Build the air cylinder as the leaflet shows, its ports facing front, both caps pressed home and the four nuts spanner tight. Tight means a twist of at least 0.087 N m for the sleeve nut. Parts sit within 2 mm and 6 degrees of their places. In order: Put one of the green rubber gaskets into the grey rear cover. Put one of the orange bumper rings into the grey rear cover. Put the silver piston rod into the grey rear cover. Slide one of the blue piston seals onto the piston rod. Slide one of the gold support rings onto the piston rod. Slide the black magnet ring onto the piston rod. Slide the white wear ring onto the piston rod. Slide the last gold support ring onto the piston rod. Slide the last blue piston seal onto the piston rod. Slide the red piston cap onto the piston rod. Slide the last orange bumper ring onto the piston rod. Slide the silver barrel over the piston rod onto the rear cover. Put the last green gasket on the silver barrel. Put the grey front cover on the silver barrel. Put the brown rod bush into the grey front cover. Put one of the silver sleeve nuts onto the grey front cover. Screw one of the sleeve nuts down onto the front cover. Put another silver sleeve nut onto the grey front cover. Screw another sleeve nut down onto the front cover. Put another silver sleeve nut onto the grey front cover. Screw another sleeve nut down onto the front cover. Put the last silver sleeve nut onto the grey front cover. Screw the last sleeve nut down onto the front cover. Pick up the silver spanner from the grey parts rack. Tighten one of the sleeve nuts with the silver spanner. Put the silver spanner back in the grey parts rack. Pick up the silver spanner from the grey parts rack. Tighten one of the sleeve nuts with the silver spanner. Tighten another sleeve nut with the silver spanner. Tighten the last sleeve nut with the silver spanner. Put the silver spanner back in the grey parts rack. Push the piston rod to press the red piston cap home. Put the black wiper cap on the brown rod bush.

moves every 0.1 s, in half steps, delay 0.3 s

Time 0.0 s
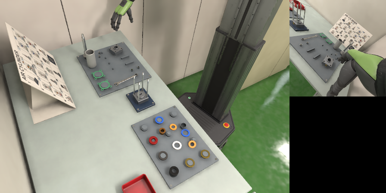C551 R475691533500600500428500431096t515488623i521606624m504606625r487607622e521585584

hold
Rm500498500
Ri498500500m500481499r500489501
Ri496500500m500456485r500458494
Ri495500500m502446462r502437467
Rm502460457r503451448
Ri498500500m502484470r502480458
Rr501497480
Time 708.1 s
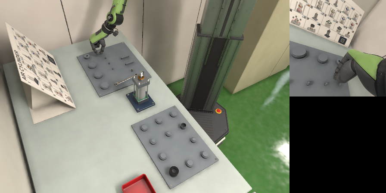C551 R441712498500600496401500489000t515535625i516555626m507544565r490542557e493600527

hold
hold
hold
hold
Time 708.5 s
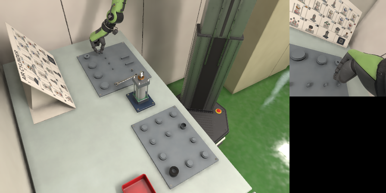C551 R441710498500600496400500491000t515535625i516555626m507544565r490542557e493599526

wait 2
R501494501
R501480501e499480499
R500464500e501466501
R503452500e501454501
R503454500e501456501
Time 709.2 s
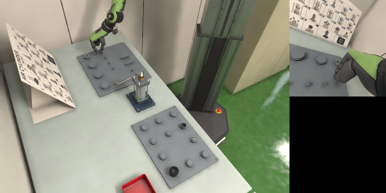C551 R441710498500600497400500491000t515535625i516555626m507544565r490542557e492597526

R501464501e501466501
hold
R500496500
hold
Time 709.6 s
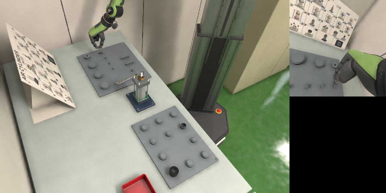C551 R441700498500600496400500491000t515535625i516555626m507544565r490542557e493588526

hold
hold
R506500487500500503500
R513500471500498506500
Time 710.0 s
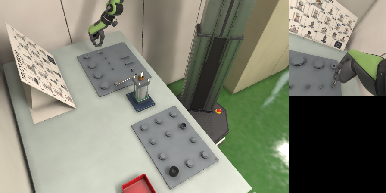C551 R441699498500600496400500491000t515535625i516555626m507544565r490542557e493588526

R520498451500498506500
R525496436499496507500
R531494426499496510500
R534490423499496510500
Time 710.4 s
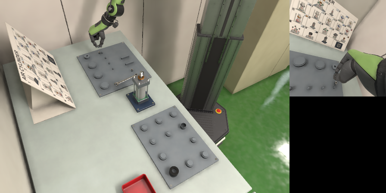C551 R443699494498600497401498490000t515535625i516555626m507544565r490542557e493589525

R537486420498496509500
R537482420498496509500
R537480423498498509500t502509498i501493498
R536476424497498506500
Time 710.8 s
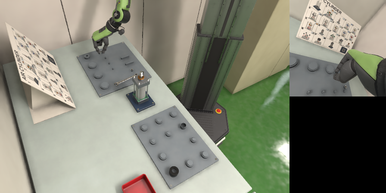C551 R448698481492600496401492488000t515535625i516555626m507544565r490542557e493592524

R536474424497498506500
R537472426497498506500
R538470424499498504500
R539468427499498504500
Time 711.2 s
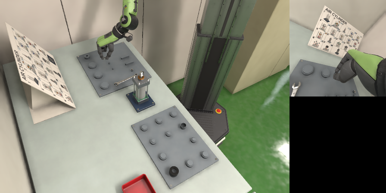C551 R456693463486599494402486486000t516536625i516556626m507544565r490542557e495599522

R537466429
R539466430
R542464430497498500500
R542462430499498499500
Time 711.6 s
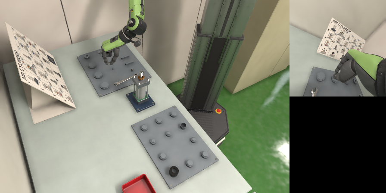C551 R464687447483598493403483485000t516536625i516556626m507544565r490542557e498607518

R543460434500498497500
R546462437498498496500
R549462439498498493500
R555464442500498492500
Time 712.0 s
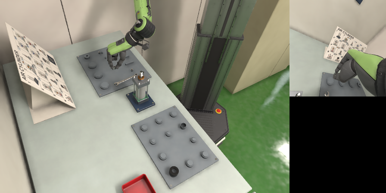C551 R472679433484598493403483485000t516536625i516556626m507544565r490542557e503617511

R563472451502498489500
R570482461505498486500
R574492472506496484500
R568502481508492485500
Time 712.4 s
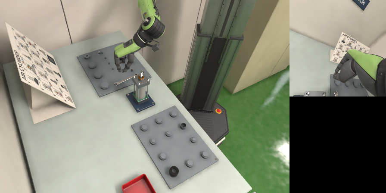C551 R483671420489599492402488483000t516536625i516556626m507544565r490542557e509626502

R542524492505486491500t500507497
R515542495501480496500
R500544500501482499500
R500532500500486500500
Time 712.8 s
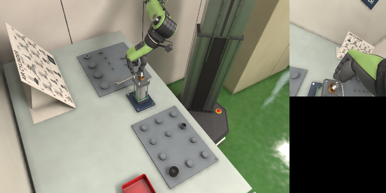C551 R498671415500600497402499479000t516536625i516556626m507544565r490542557e517634497

R500516500
hold
hold
R501502499500498500500
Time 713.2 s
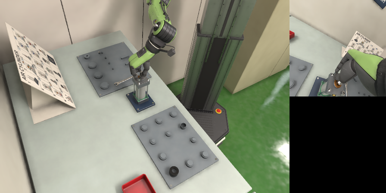C551 R498678415501600497406500467000t515536624i516556626m507544565r490542557e519634499

R500504497
R500506497499498499500
R500506497
R501504499500498500500
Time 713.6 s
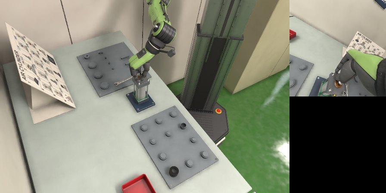C551 R498679415501600497406500466000t515536624i516556626m507544565r490542557e519635499

hold
hold
hold
R499500501
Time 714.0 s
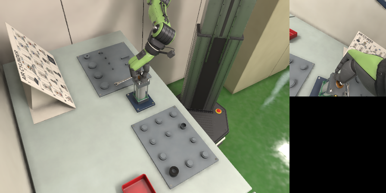C551 R498680415501600497406500466000t515536624i516556626m507544565r490542557e519635500

R499502501
R499504501500498500500
R501506501
R501506501500496500500
R500506500
R500506500
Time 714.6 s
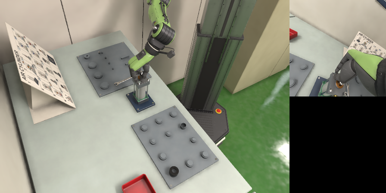C551 R498680415501600497406500465000t515536624i516556626m507544565r490542557e519635500

hold
hold
hold
R501500501501506499500
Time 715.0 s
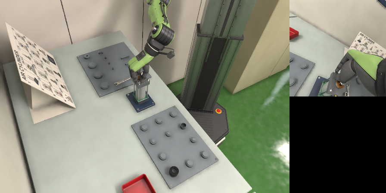C551 R498681415501600497407500463000t515536624i516556626m507544565r490542557e519635500

R503502500504512496500i502491497
R501502499508520494500
R501502499510526492500
R500502500511530491500
R500502500512530492500
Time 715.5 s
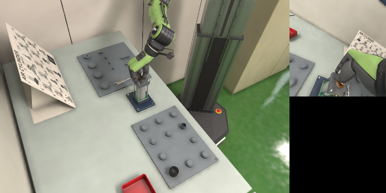C551 R498682415503600498405502469000t515536624i516557626m507544565r490542557e520636497

R500502500514530491500
R500502500516532491500
R500502500518534489500
R501502499519532490500
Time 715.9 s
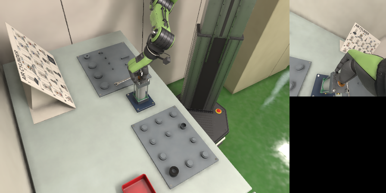C551 R498682414509600505401509489000t514536624i517556626m507544565r490542557e523638488

R501502499516528491500t503507499
R501500499515522492500t502505499i500493498
R503500500510514495500t501502499i500498499
Rt499500499i500501500
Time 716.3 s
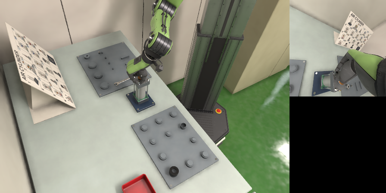C551 R498682414518597514402516514000t515536624i517557626m507544565r490542557e525637477

Rt499498500i500502500
Rt499496500i500503500
Rt500495500i500503499
Ri499506499m500499503r500499504
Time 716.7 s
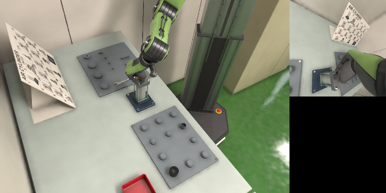C551 R498682414522596517404517523002t515535624i516559626m507544565r490542557e525637473

R500500500t501499500i499504499m500498504r500498506
Ri499502500m500498505r500498506
Rm500498504r500499504
Ri500499500m500500502r500500503
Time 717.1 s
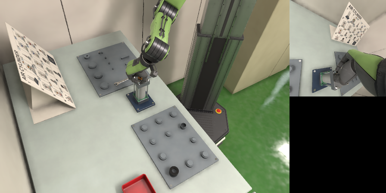C551 R498682414522596517404517523008t515530624i516564625m507544566r490542560e525637473

Rt500499501m500500502
hold
R500500500500498500500m499500502
R500500500500492500500m499501502
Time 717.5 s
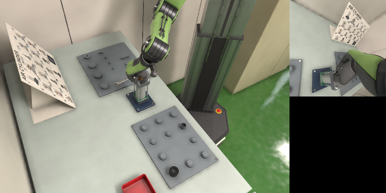C551 R498682414522596517404517523008t515530624i515564625m507542571r490540566e525637473

R500500500500484500500
R500498500497474500500m500501501
R501500499497468500500m500501501
R501500499500466500500
R503500500501466499500
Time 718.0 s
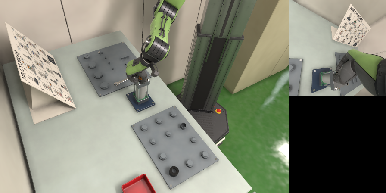C551 R498682414521596519403518517009t515530625i515564625m506542573r490540566e525637474

R504500498501466501500
R503500497501466501500
R501500499501466501500
R501500499501468501500
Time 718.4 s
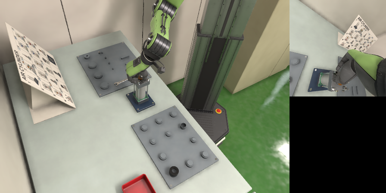C551 R498682414515596523402518490009t515530625i516564625m506543574r490540566e524637480

R503500500503468503500
R504500498503466503500
R504500498503466503500
R504500498502468504500t500502500
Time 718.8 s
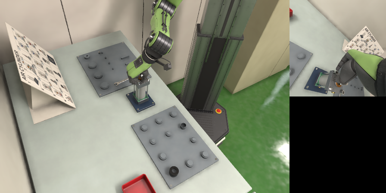C551 R498682414507596528407517467009t515530625i516564625m506543574r490540566e524638484

R503500500502474504500t500506499i500495499m500500499
R503502500503480503500t500502500i500498500m500501500
Rt500505499i500496499m500500499
Rt499499500i499500500m500500501
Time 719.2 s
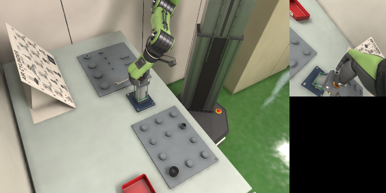C551 R498682414498595530417515446008t515531625i516564625m506543574r490540566e523638487

R500502500500500500500
Rt500502500i500498501
hold
Rt500501500i500499500
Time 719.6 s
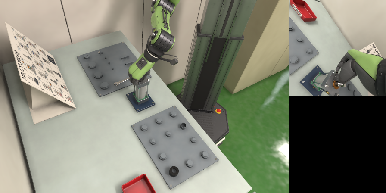C551 R498682414495595531420515441003t515534624i516560625m506544574r490540566e523638488

Rt500505499i501495498m500500499r500500499
Rt501510497i502490496m500500497r500500497
Rt501513496i502488496
R501498501500504500500m500500497r500500497
R500498500499510499500m500500497r500500497
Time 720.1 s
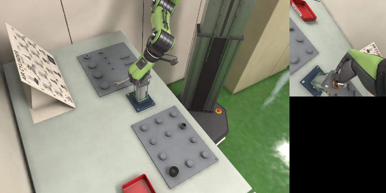C551 R498682414495595531420515441000t515536624i516558625m507544573r490540565e523638488

R500500500497520497500m500500497
R500500500496528496500m500500497r500501497
R499500501497532495500m500500497
R497500500498532496500m500500497r500501497
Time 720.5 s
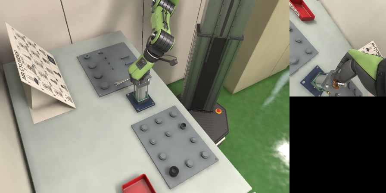C551 R498682414497595531418515445000t515537624i516558625m507544570r490541561e523638488

R499498501497534497500
R499498501497534497500m500500497r500501498
R499500501499534499500
R499500501499534499500
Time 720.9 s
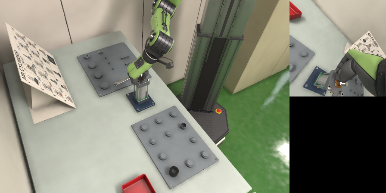C551 R498682414508596527407517468000t515537624i516558625m507544566r490542557e524638483

R499500501499534499500m500501498r500501499
R500498500500534500500
R499500501500534500500
R499500501500534500500
